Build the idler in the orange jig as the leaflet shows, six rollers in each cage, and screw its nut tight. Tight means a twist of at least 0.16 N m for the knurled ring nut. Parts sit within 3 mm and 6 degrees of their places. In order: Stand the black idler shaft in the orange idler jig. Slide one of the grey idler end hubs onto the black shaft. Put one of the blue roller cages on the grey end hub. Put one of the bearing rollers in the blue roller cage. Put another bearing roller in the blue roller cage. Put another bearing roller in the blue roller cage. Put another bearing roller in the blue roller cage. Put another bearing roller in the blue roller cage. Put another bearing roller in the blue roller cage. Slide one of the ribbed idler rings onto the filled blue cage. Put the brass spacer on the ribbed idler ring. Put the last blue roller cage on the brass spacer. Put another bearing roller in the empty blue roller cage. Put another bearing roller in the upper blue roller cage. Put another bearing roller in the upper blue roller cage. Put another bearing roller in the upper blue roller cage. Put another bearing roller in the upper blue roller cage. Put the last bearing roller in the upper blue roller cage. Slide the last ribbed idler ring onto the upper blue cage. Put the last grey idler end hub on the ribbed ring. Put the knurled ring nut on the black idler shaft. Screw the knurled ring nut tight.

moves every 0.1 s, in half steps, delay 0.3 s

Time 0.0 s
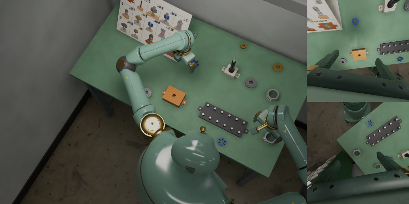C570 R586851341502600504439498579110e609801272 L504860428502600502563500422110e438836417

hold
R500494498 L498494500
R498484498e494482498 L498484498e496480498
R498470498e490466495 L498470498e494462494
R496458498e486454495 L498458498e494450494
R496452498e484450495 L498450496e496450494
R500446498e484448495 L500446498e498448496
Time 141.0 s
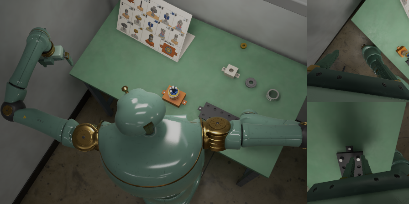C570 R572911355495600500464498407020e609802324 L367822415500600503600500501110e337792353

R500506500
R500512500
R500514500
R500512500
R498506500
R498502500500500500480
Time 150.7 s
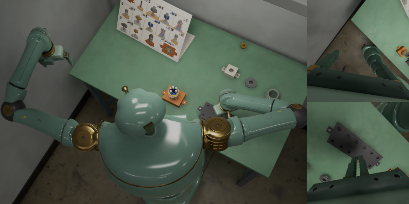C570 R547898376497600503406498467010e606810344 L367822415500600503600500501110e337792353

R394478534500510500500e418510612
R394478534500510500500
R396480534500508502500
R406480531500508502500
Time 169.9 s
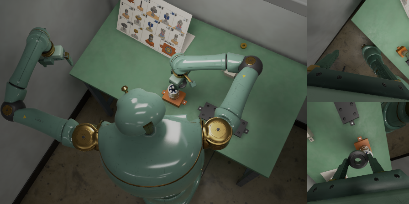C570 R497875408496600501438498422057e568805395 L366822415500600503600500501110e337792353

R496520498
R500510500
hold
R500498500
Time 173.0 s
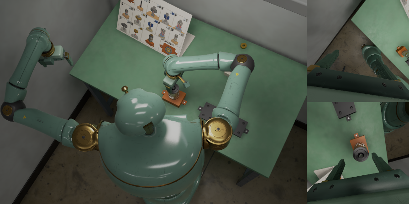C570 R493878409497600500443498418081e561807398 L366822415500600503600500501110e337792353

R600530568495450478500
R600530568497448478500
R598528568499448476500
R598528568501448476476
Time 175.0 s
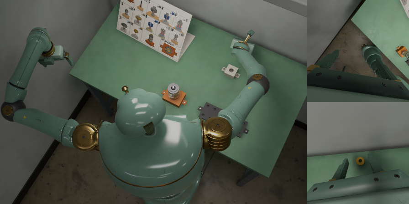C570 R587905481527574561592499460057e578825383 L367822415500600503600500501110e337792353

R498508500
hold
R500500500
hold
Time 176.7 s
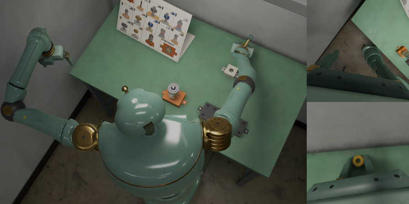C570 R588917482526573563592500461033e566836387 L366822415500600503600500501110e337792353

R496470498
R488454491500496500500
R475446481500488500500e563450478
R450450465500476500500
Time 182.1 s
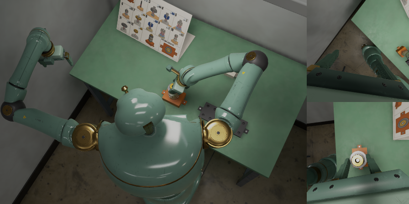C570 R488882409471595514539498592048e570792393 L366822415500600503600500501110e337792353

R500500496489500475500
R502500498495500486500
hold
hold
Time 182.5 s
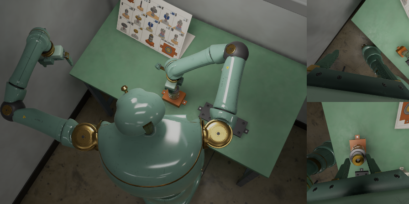C570 R489882408500600502538498592048e552786400 L366822415500600503600500501110e337792353

R500498500500518500460
R500500500500542500460
R500500500500570500460
R502500500500592500490e498500500
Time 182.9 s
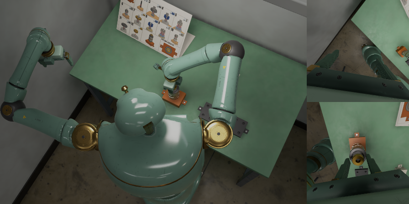C570 R489882408505600501540497592048e548785401 L367822415500600503600500501110e337792353

R500500498500600500490
R500500498500602500490e500500500
R500500498500604500500e502502500
R500500498500602500500
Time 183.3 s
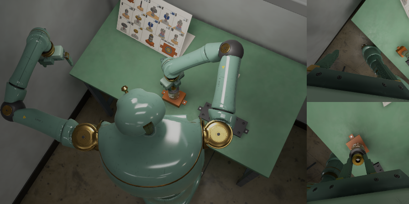C570 R489882408504600498583498556033e547783401 L366822415500600503600500501110e337792353

R500500498500602500500e502502500
R498502498500602500500
R500502498500602500500e504502500
R500502498500602500500
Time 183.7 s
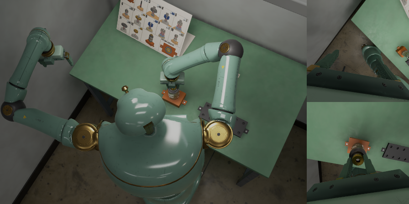C570 R490882408502600496598497481033e547782401 L367822415500600503600500501110e337792353

R500502500500602500500e508508500
R498502500500602500500
R498502500500602500500e498496500
R498502500500602500500e500506502
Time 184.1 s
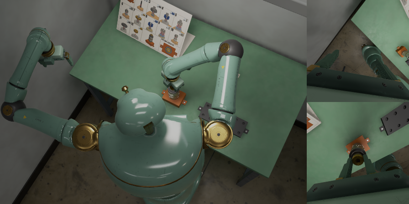C570 R490882408498600496556497417033e547782401 L367822415500600503600500501110e337792353

R500502500502602500500
R500502500502602502500e502506500
R500502500500602502500
R498502502500602500500e502502500
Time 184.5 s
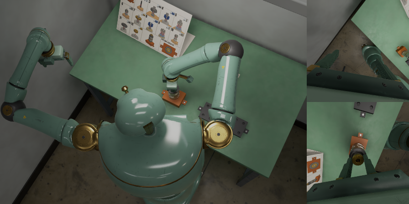C570 R490882407496600498482498402033e547783401 L366822415500600503600500501110e337792353

R498502502500600500500e498508502
R500504500500602500500
R500504500500602502500e504504500
R500504500500602500500
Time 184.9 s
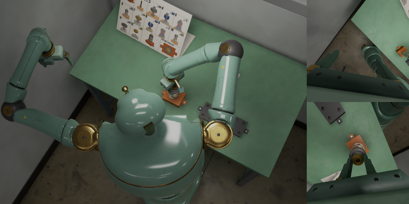C570 R489882407496600502418498443033e547783401 L367822415500600503600500501110e337792353

R500504502500604500500e506506500
R500504502500602500500
R502504500502602500500e496492500
R502504500502594500500
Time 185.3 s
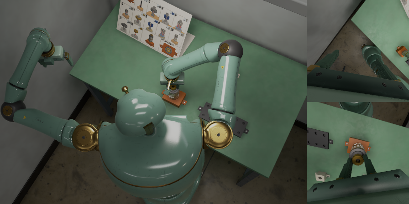C570 R489882407499600504401498517033e546782401 L367822415500600503600500501110e337792353

R502504502500558500500
R502504502500522500500
hold
hold
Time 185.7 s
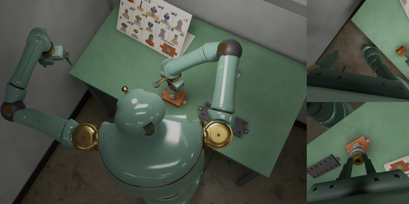C570 R489882407502600504436498577033e545781401 L366822415500600503600500501110e337792353

R500500500500500500500
hold
hold
hold
hold
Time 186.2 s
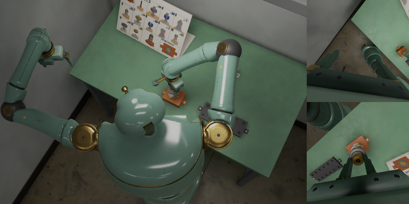C570 R489883407502600504440498580033e545781401 L366822415500600503600500501110e337792353

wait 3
R500500500500496500514
R500500500500480500511
R500502500500458500500
R500502500500428500500
R500500498500404500500
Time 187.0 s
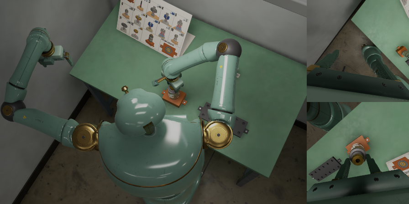C570 R489883407502600504437498578047e545781401 L366822415500600503600500501110e337792353

R502498498500394500500
R500498498500392500500
R500498500500390500500
R500500500500390500500
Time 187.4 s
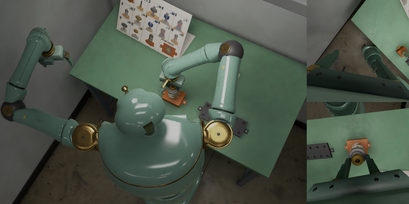C570 R489883407499600504404498529044e547784401 L367822415500600503600500501110e337792353

R500500500500392500500
R500500500500392500500
R500500500500390500500
R500500500500392500500
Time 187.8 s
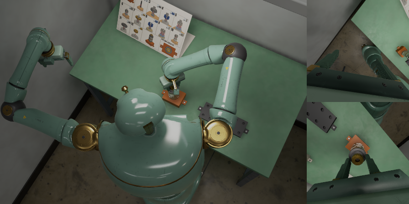C570 R489883407496600502414498449044e551789401 L366822415500600503600500501110e337792353

R500500500500392500500
R500500500500390500500
R502500498502390500500
R502498498502392500500
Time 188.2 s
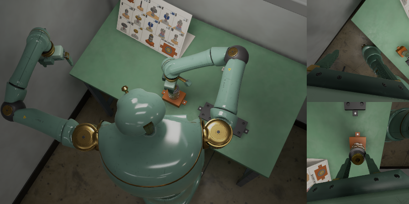C570 R489883407496600498479497402044e554794401 L367822415500600503600500501110e337792353

R500498498500392500500
R500500500500392500500
R500500500500392500500
R500500498500390500500
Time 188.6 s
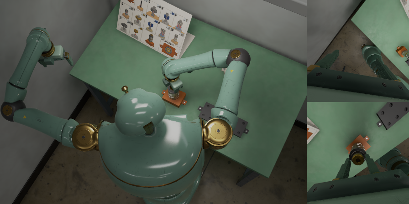C570 R490882408498600496558498419044e556799401 L367822415500600503600500501110e337792353

R500498500500390500500
R500500500500392500500
R500500500500392500500
R500500500500390500500
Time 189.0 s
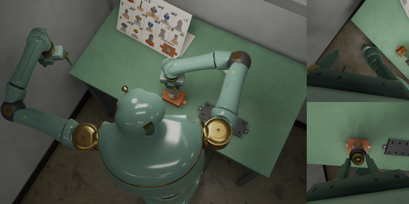C570 R490883408502600496599498489044e557803400 L367822415500600503600500501110e337792353

R502500500500390500500
R502500498500392502500
R500500498500390502500
R500500500502398500500
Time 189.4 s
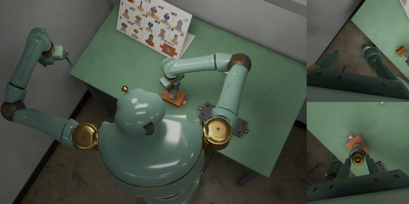C570 R489883408505600498575498566044e558808399 L367822415500600503600500501110e337792353

R500500500500438500500
R500500498500480500500
hold
R500498500500500500500
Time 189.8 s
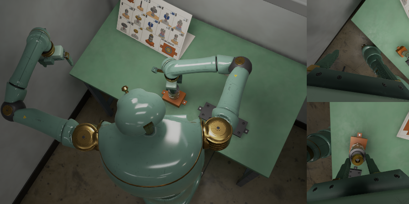C570 R489883408504600502509498600044e560812398 L367822415500600503600500501110e337792353

hold
hold
R500500498500520500460
R500500498500544500460
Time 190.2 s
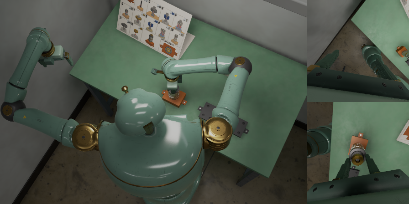C570 R489883408504600502505498600044e560812398 L367822415500600503600500501110e337792353

R500498500500572500460
R502498500500594500500
R500500500500602500500
R500500500500606500500
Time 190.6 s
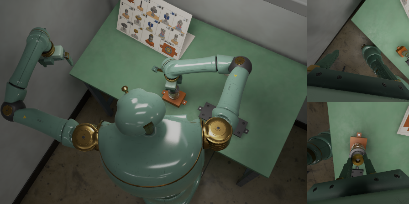C570 R489883408504600501528498596032e559812398 L367822415500600503600500501110e337792353

R500500500500608500500
R500500500500608500500
R500500500500606500500
R500500500500606500500e490474505
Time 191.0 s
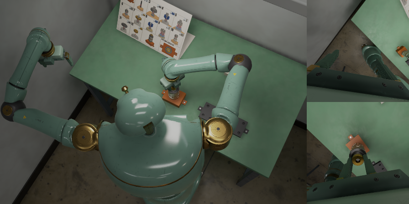C570 R489883408504600498588498548032e559808399 L367822415500600503600500501110e337792353

R500500500500606500500
R500500500500606500500
R500500500500606500500
R500500500500606500500
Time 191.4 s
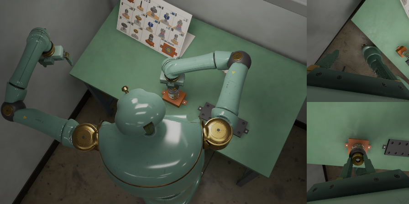C570 R490883408501600496595498470032e557803400 L367822415500600503600500501110e337792353

R500500500500606500500
R500500500500606500500
R498500500500606500500
R498500500500606500500
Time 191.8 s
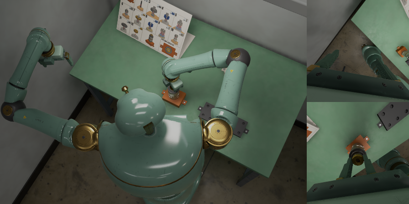C570 R490883407498600496543498410032e556799401 L367822415500600503600500501110e337792353

R500500500500606500500
R500500500500606500500
R500500500500606500500
R500500500500606500500
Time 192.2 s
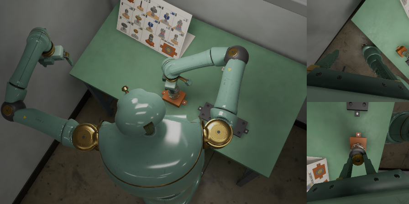C570 R490883407496600499465498406032e554795401 L367822415500600503600500501110e337792353

R500500500500606500500
R500500500500606500500
R500500500500606500500
R500500500500606500500
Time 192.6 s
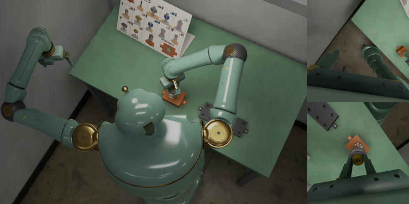C570 R489883407496600502408498461032e551790401 L367822415500600503600500501110e337792353

R500500500500606500500
R498500500500600500500
R498500500500562500500
hold
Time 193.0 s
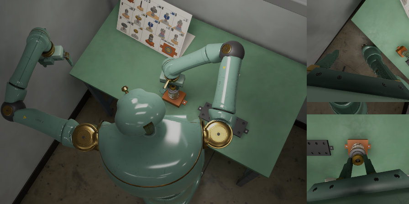C570 R489883407500600504408498540032e548785401 L367822415500600503600500501110e337792353

hold
hold
R500500500500480500514
R500498500500458500512
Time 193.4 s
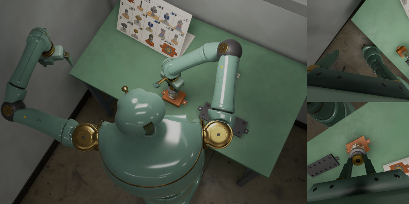C570 R489883407501600504429498571032e546782401 L367822415500600503600500501110e337792353

R500498500500430500500
R500500498500404502500
R502502498500394500500
R502500500500394500500
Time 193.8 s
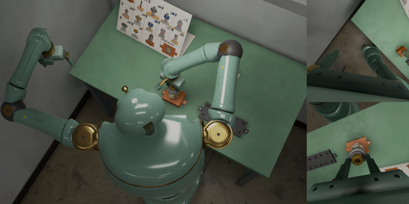C570 R489883407501600504416498553044e546783401 L366822415500600503600500501110e337792353

R500500500500394500500
R500500500500394500500
R500500498500394500500
R502500498500394500500
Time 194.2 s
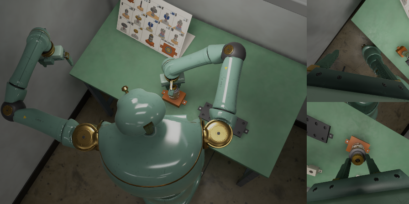C570 R489883407497600503403498477044e550788401 L367822415500600503600500501110e337792353

R500498500500394500500
R500498498500394500500
R500500498500394500500
R500500500500394500500
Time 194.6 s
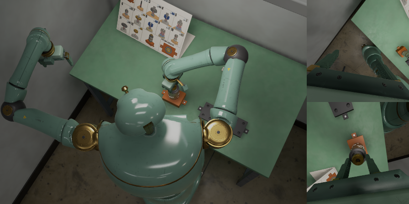C570 R490883407496600500450498413044e553793401 L367822415500600503600500501110e337792353

R500498500500394500500
R500498498500394500500
R500500498502394500500
R500502500500394500500
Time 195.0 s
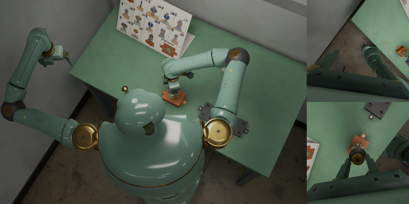C570 R490883407497600496528497404044e555798401 L367822415500600503600500501110e337792353

R500500500500394500500
R502500500500394500500
R502500498500394500500
R500500498500394502500
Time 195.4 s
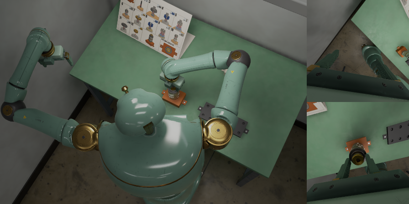C570 R490883408501600495589497455044e557802400 L367822415500600503600500501110e337792353

R500500500500394500500
R500500500500394500500
R500500500500394500500
R500498500500394500500
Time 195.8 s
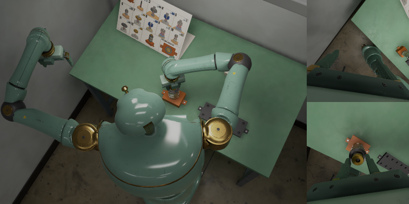C570 R490883408503600497594498533044e558806399 L367822415500600503600500501110e337792353

R500498500500396500500
R500500500500402500500
R500500500500440502500
R500500500500480502500
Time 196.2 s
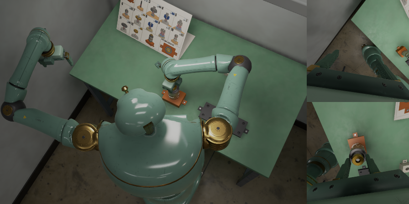C570 R489883408505600500541498591044e559810399 L367822415500600503600500501110e337792353

hold
hold
R500498498500520500460
R500498498500542500460
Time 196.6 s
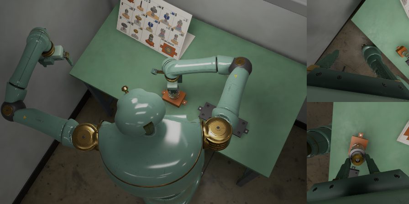C570 R489883408504600502505498600044e560813398 L367822415500600503600500501110e337792353

R500500500500572500467
R500500500500596500500
R500500500500604500500e494474506
R500500500500604500500
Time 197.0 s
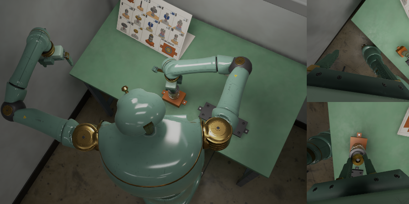C570 R489883408504600501527498596033e560812398 L367822415500600503600500501110e337792353

R500500500500606500500
R500500500500608500500
R500500498500606500500
R500500498500606500500
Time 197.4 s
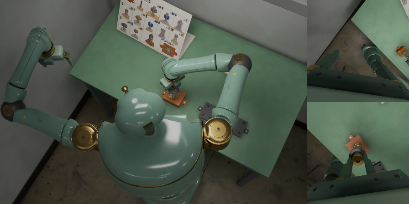C570 R489883408504600498587498549033e559808399 L367822415500600503600500501110e337792353

R500500500498608500500
R500500500498606500500
R500500500500606500500
R500500500500606500500
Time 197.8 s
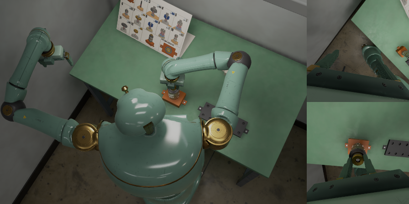C570 R490883408501600496595498470033e557804400 L367822415500600503600500501110e337792353

R500500500500606500500
R500500500500606500500
R500500500500606500500
R500500500500606500500
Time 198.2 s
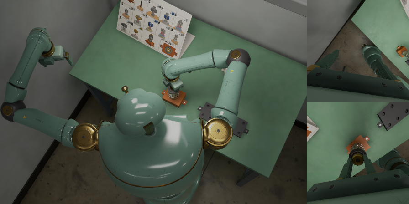C570 R490883407497600496544498410033e556800401 L367822415500600503600500501110e337792353

R498500500500606500500
R498500500500608500500
R498500500500606500500
R500500500500606500500
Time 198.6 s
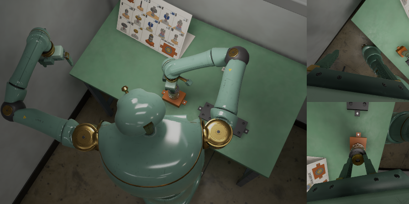C570 R490883407495600499465498406033e554796401 L367822415500600503600500501110e337792353

R500500500500608500500
R500498500500606500500
R500500500500606500500
R500500500502606500500
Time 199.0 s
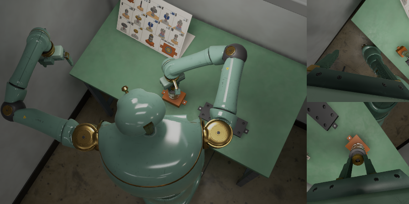C570 R489883407497600502408498461033e552791401 L367822415500600503600500501110e337792353

R500500500502608500500
R500500500500600500500
R500500500500560500500
R500498500500522500500
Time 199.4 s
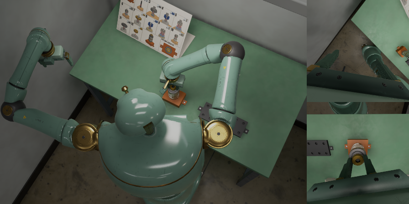C570 R489883407500600505409498540033e549786402 L367822415500600503600500501110e337792353

hold
hold
R500498500500480500515
R500498500500456500511
